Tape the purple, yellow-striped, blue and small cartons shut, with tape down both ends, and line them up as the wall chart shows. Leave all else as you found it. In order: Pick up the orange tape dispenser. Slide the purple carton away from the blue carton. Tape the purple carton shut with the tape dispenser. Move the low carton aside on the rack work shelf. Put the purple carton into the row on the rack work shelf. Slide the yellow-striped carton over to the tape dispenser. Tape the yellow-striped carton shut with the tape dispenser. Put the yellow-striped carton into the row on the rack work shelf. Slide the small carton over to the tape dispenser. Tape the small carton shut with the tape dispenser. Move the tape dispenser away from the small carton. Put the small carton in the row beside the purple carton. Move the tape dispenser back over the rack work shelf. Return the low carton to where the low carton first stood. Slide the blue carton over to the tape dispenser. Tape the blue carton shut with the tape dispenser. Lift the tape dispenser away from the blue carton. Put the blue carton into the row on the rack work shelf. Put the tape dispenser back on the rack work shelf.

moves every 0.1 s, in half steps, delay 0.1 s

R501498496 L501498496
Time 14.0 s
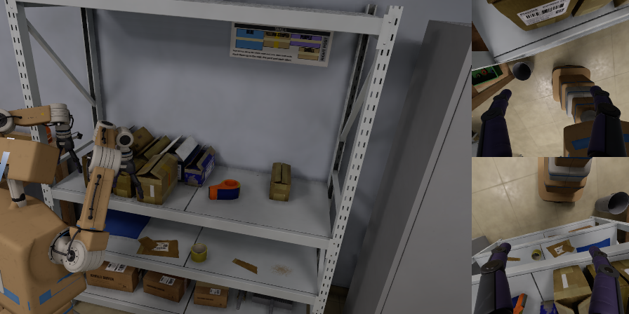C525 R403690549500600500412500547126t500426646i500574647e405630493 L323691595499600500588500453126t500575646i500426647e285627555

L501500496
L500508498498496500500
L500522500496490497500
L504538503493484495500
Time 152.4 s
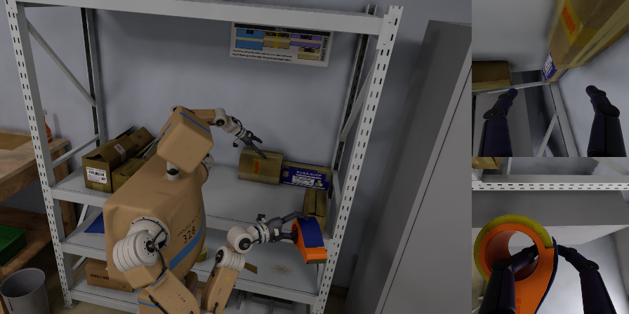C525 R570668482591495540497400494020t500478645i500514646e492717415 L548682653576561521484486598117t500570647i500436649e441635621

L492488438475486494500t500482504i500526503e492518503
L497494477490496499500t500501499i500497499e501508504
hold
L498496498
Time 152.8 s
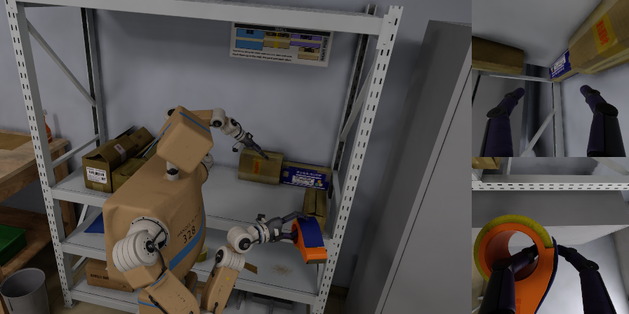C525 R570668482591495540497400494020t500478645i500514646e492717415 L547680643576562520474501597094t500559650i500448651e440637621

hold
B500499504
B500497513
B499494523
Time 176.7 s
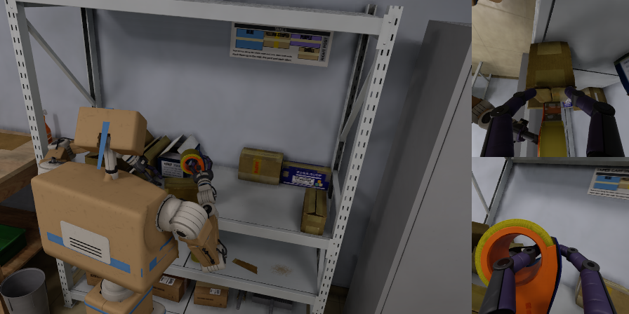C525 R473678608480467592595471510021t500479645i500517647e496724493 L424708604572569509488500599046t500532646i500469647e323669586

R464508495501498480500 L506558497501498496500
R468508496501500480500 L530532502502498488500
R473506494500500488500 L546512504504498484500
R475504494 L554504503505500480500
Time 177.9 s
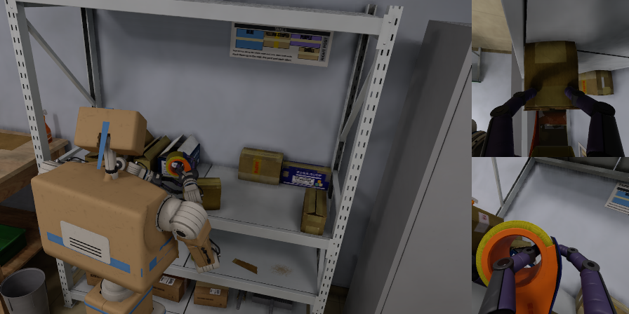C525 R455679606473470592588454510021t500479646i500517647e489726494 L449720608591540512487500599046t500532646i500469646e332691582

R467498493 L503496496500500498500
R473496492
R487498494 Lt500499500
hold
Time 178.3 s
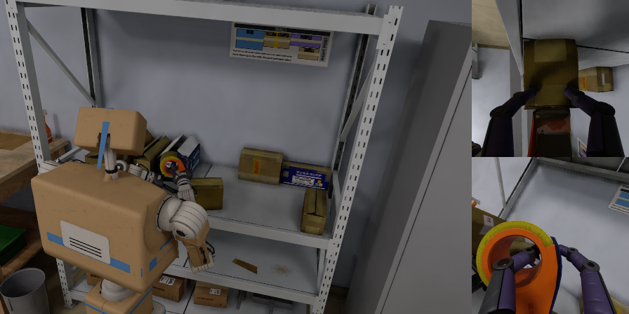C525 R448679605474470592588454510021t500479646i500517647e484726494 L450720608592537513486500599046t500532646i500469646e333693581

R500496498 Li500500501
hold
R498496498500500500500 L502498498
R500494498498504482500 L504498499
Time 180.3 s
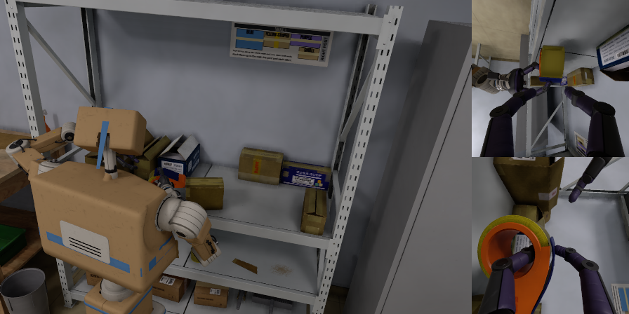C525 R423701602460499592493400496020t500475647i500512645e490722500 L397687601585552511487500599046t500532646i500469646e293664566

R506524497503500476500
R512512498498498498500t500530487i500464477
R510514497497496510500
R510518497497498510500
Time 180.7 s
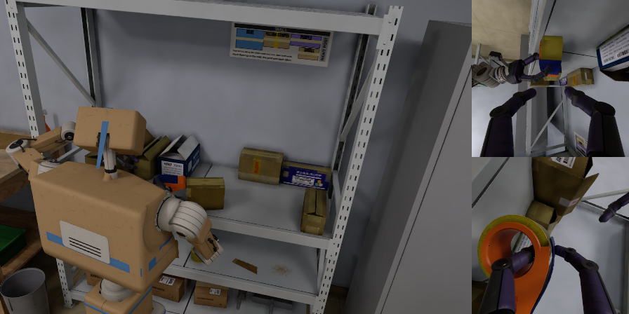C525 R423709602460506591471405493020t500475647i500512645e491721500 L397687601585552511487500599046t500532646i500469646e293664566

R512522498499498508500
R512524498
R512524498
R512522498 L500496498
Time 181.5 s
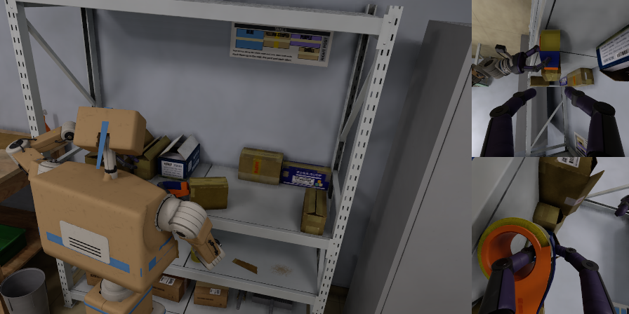C525 R427719603458504590479402495020t500476646i500513645e493723496 L397686601585552511487500599046t500532646i500469646e293664566

R487492494497502520500
R471486492499502508500
R467472491502504500500
R478430483502502502500e490494515
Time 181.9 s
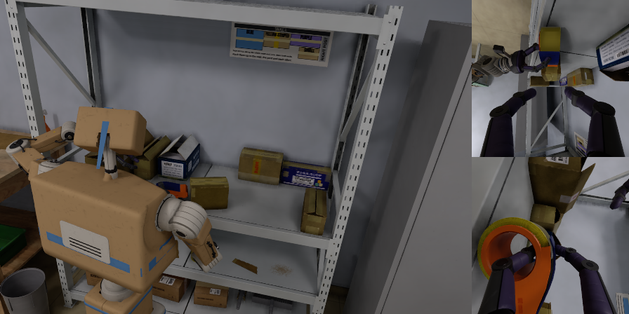C525 R425718602458501591489401497020t500476646i500512645e490724495 L397686601585552511487500599046t500532646i500469646e293664566

R496384471499500510500i500465478e508490517
R520368456497500520500e521492509
R540378443498500526500e529496496
R559394439498500526500e546494488
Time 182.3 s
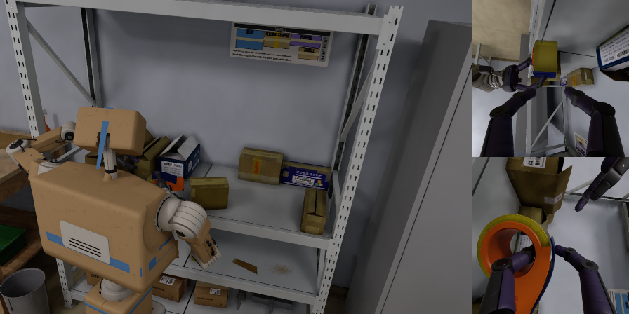C525 R423698597459500591496400498020t500476646i500512645e490723497 L397687601585552511487500599046t500532646i500469646e293664566

R564416444499500524500e554490487
R545448464
R518478484
hold
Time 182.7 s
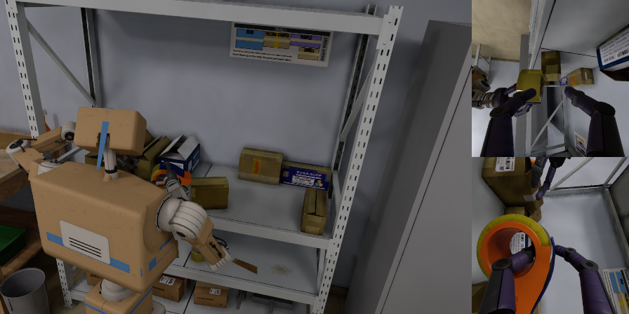C525 R435681586460495591512401500020t500476646i500512645e500722495 L398686601585552511487500599046t500532646i500469646e293664566

hold
hold
hold
R505498497 L503496494
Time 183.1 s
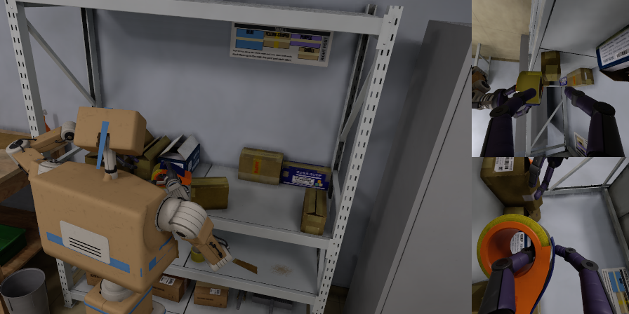C525 R435681586460495591512401500020t500476646i500512645e500722495 L397686601585552511487500599046t500532646i500469646e293664566

R506498497 L505496495
hold
hold
hold
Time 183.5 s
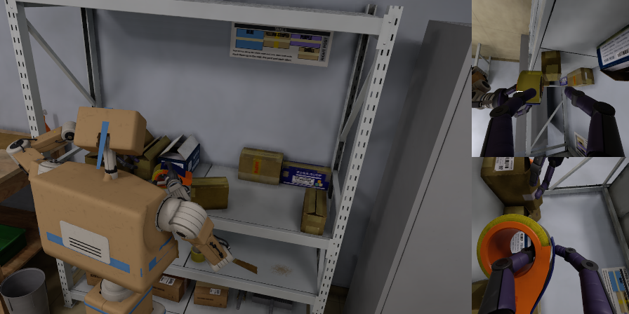C525 R436681586460495591512401500020t500476646i500512645e501722494 L398686601585552511487500599046t500532646i500469646e293664566

R501458496
R501426496t500530486i500466479
R501440496
hold
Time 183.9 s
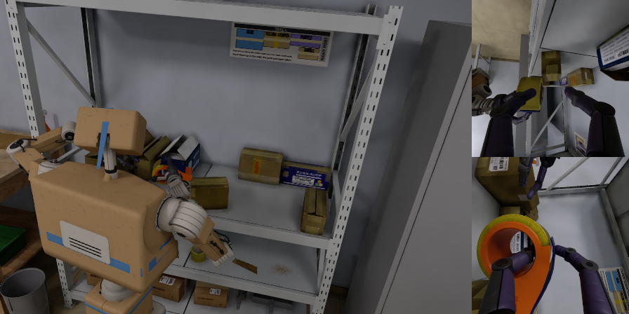C525 R436673586460495591512401499020t500476646i500512645e502718500 L398686601585552511487500599046t500532646i500469646e293664566

R501494496
hold
R501496496
hold
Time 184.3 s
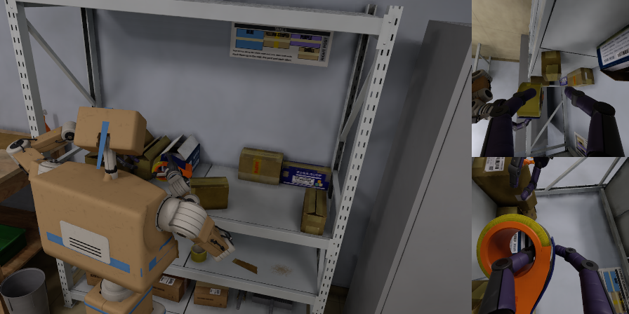C525 R436671586460495591512401499020t500476646i500512645e502717502 L398686601585552511487500599046t500532646i500469646e293664566

B501497496
B505488484
B510476467
B514465451
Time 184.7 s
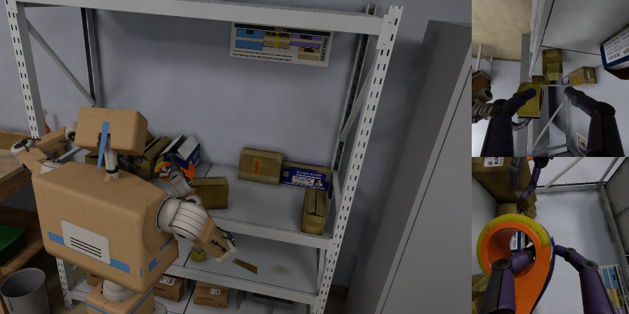C525 R445671585464495593512401499020t500476646i500512645e509717497 L408686601585552507491500600046t500532646i500469646e303664572

B517456439
B518453436
B518452436
B516457442
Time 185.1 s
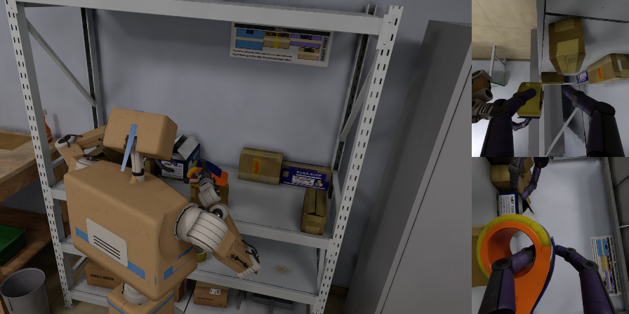C525 R481671576480495598512401497020t500476646i500512645e525717482 L447686599585552493508500600046t500532646i500469646e332664585

B513466453
Ri500466480 B509478469
hold
hold
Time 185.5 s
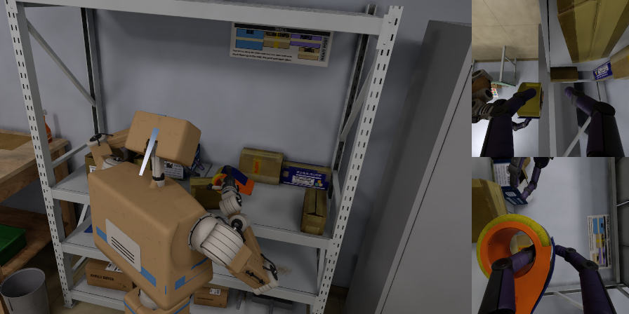C525 R505671566492494599511401495020t500476646i500512645e539717465 L474686592583553483520500598046t500532646i500469646e362664594

hold
hold
hold
hold
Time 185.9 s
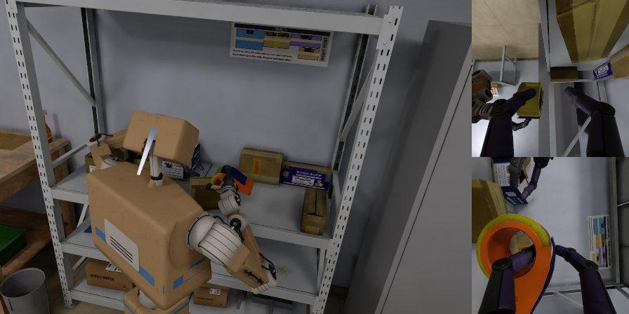C525 R503671567492495600511401496020t500476646i500512645e539717465 L472686593584552483519500598046t500532646i500469646e362664594

hold
hold
hold
L501498496
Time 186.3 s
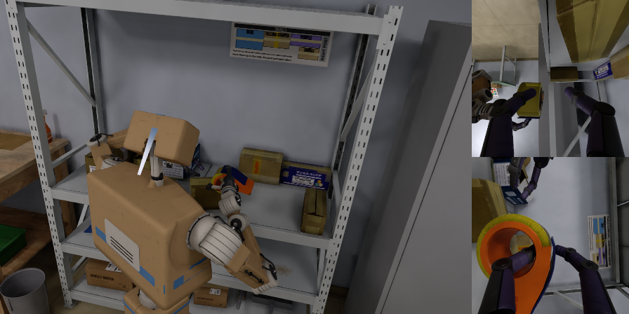C525 R503671567492495599511401496020t500476646i500512645e539717465 L472686593584552483519500598046t500532646i500469646e362664594

L499502504500496502500t500507500i500492500
L498518532500482512500t500519500i500481500
L494532556501468522500t500530500i500470500
L494534562501464524500t500535500i500468501
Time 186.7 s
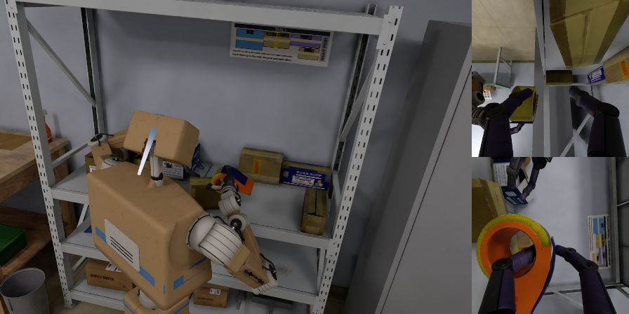C525 R503671567492495599511401496020t500476646i500512645e539717465 L472690598582557491511501599070t500544646i500458647e363664594

L495530552501468520500t500524500i500475500
Rt500530486i500466481 L497522540502474516500t500510500i500486499
L496518532502478514500t500504499
L497510520503486510500
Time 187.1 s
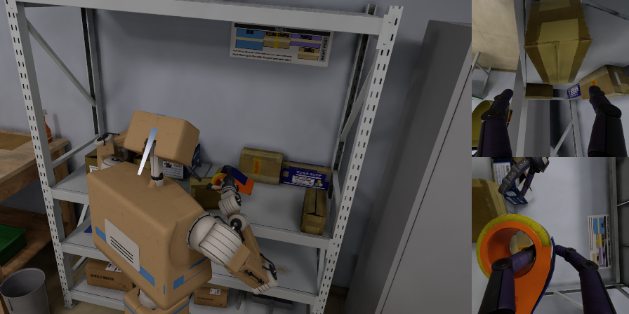C525 R503671567492495600511401496020t500476646i500512645e539717465 L470696610573568507489501599126t500573647i500428647e369664597

L499504508501492506500t500501500
L500500502
Lt500499500
hold
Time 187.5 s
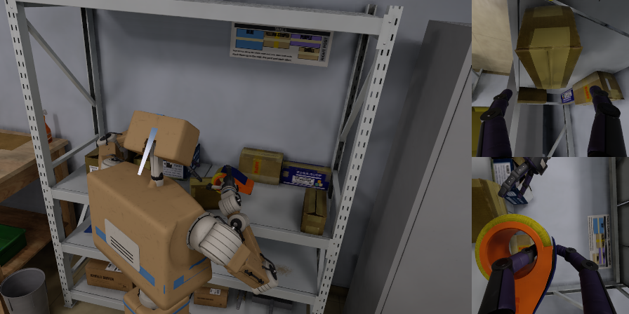C525 R503671567492495599511401496020t500477646i500513646e539717465 L470698612570571511484500599126t500574646i500427647e372664598

hold
L536524503
L570550508502498498500
L564562507
L538556501
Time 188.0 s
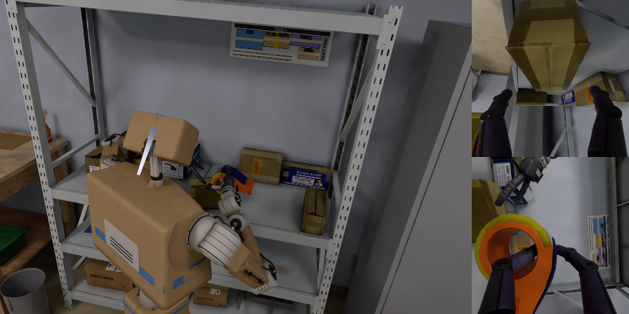C525 R503671567492495600511401496020t500477646i500513646e539717465 L477703613570570511484500599126t500574646i500427647e378667600

L518550498
L510546499
L506528499
hold
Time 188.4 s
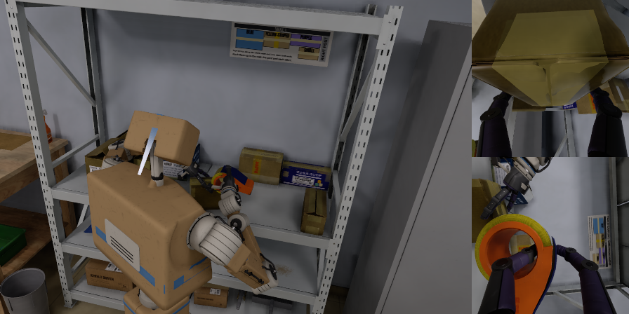C525 R503671567492495599511401496020t500477646i500513646e539717465 L483715614570570512483500599126t500574646i500427647e382673600

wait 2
Lt500495500i500505500
hold
Lt500495500i500505500
Lt500496500i500504500
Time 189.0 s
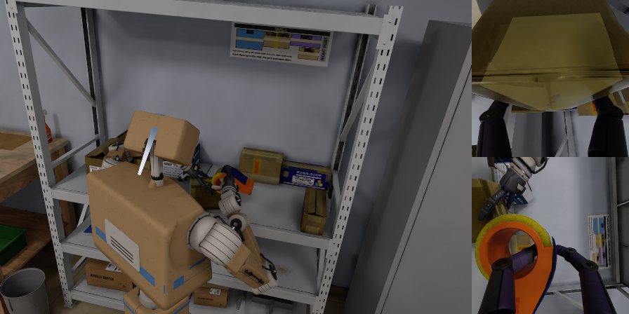C525 R503671567492495599511401496020t500477646i500513646e539717465 L484717614570570512483500599120t500569646i500432647e382674600

Li500504500
Lt500497500i500504500
Lt500497500i500504500
Lt500497500i500504500
Lt500497500i500504500
Lt500497500i500504500
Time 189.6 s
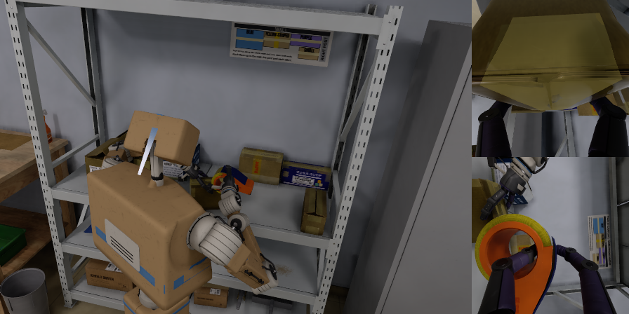C525 R503671567492495599511401496020t500477646i500513646e539717465 L484717614570570512483500599106t500562646i500440647e382674600

Lt500497500i500504500
Lt500497500i500504500
Lt500501500i500501500
Lt500495501i500509501
Lt500489501i500519501
Lt500484501i500524500
hold
L500494498t500484501i500525500
L498490498
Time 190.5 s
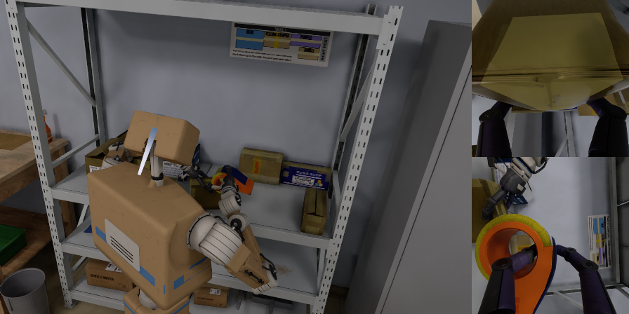C525 R503671567492495599511401496020t500477646i500513646e539717465 L484717614570570512483500599097t500558646i500444647e382674600

L498486498
L501484496
L501478496
L501474496
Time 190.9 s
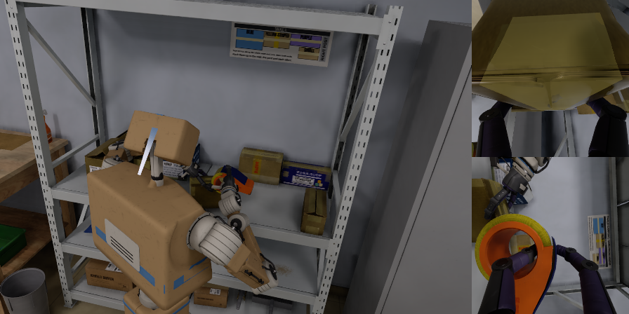C525 R503671567492495599511401496020t500477646i500513646e539717465 L483714614570570512483500599097t500558646i500444647e382673600

L500470498
L501472496500500502500
L499480496
hold
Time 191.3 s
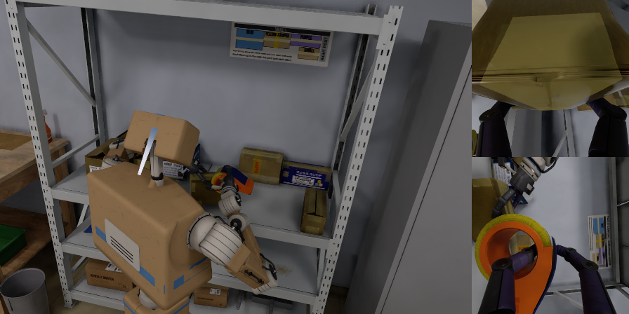C525 R503671567492495599511401496020t500477646i500513646e539717465 L483709614570570512483500599097t500558646i500444647e383671601

L500496498
hold
R503502492500498500500 L498488500
R526526469495492505500 L482448512500498500500
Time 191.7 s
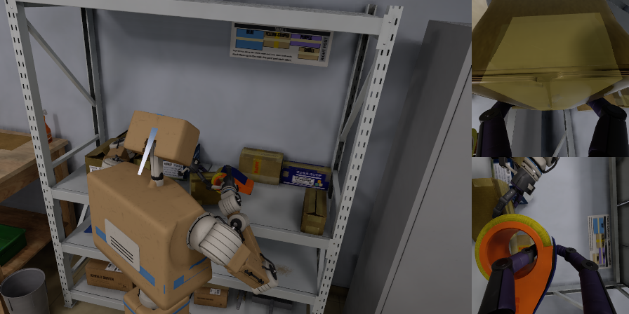C525 R503671567491495599511401496020t500477646i500513646e539717465 L483709615570571512483500599097t500558646i500444647e383670601

R552554447490484513500 L466406524500496500500
R568568433488478516500 L460384527500496500500e486432502
R570572431488478516500 L458378529500496500500
R566570432488478516500 L459380531500496500500e487410490
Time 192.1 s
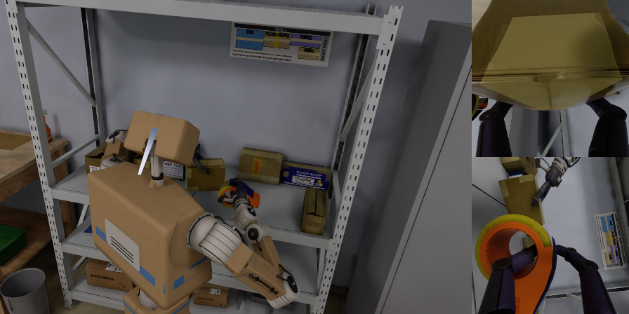C525 R514683556480500598520402504020t500477646i500513646e553712448 L477690620570570514481500598097t500558646i500444647e381662601

R568574433488478516500 L457380536500496500500e486400484
R568574433488478514500 L454384540500494500500e489410480
R568572431486478514500 L450394542500494500500e493418477
R568570433488478516500 L439420550500492502500e489436476
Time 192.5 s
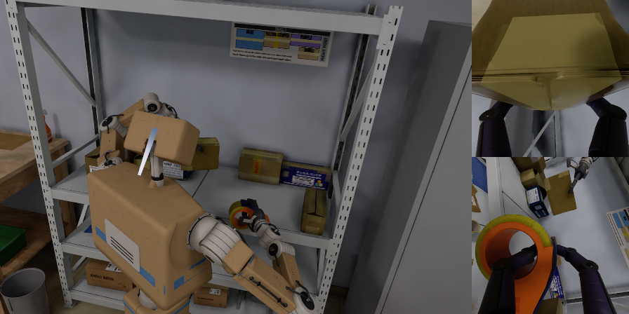C525 R528699543464506593529406517020t500477646i500513646e560703424 L467666628570570516477501597097t500558646i500445647e377643598

R568570435488478516500 L427448561502492502500e487452478
R568572435488478516500 L414472571502490500500e479466479
R563566438488480514500 L411488573502490500500e479472479
R538538461493488509500 L441496546502492500500e488482486
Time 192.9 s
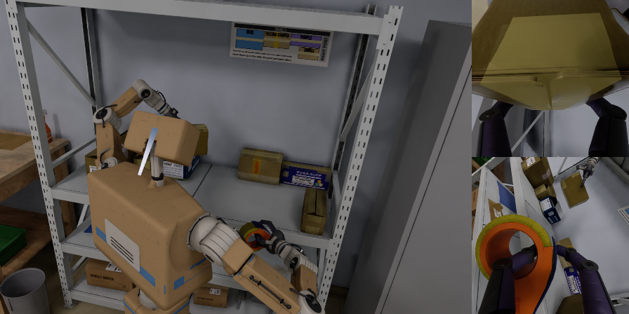C525 R542715529449509586537412531020t500477646i500513646e562696414 L451657642569570520472501596097t500558646i500445647e373633593

R514512484 Le501492496
L496498499
hold
hold
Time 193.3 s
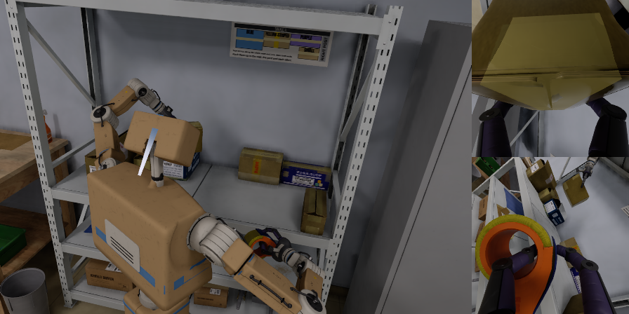C525 R545719525446509583538414534020t500477646i500513646e562695414 L446657646568570522469500595097t500558646i500445647e371631591

R500496498
L500498498
hold
hold
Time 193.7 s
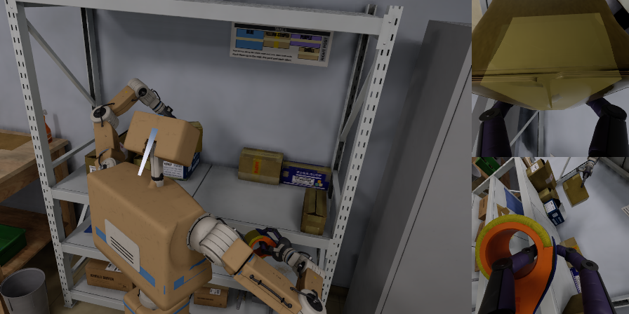C525 R545718526446509583538414534020t500477646i500513646e563695414 L446657646568570522469500595097t500558646i500445647e371631591

hold
B502499498
B506496493
B512492485
B519487478
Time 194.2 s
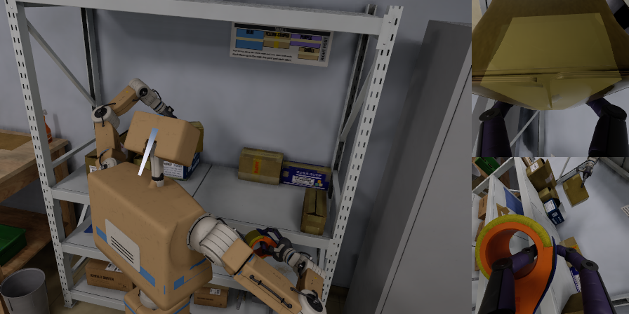C525 R548718525447509584538414534020t500477646i500513646e564695412 L450657647568570521471500596097t500558646i500445647e377630594

B526483471
B532478463
B536475457
B540472453
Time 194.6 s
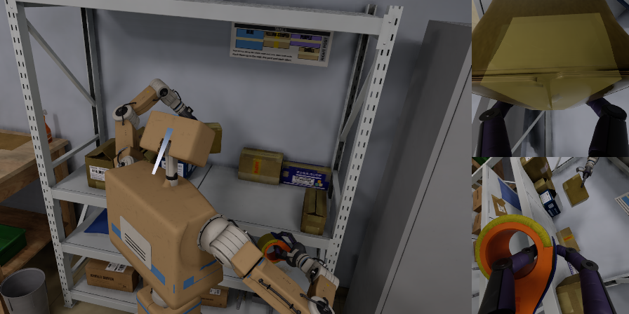C525 R563719519454509588541414531020t500477646i500513646e570695407 L475657649570570516478500598097t500558646i500445647e395630601

B542471450
B545468447
B545468447
B546467445
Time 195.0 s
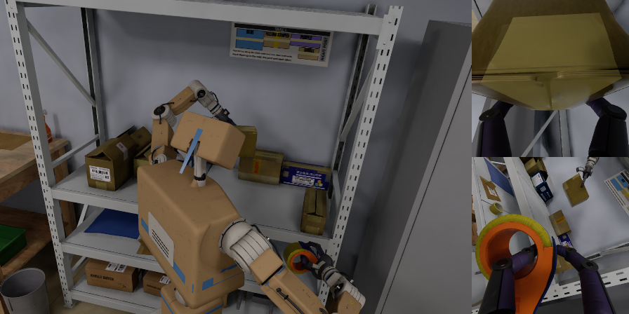C525 R592718504469509595545414523020t500477646i500513646e581695390 L527657647571570504495500600097t500558646i500445647e446631613

B544469447
B541471451
B538473455
B535476460
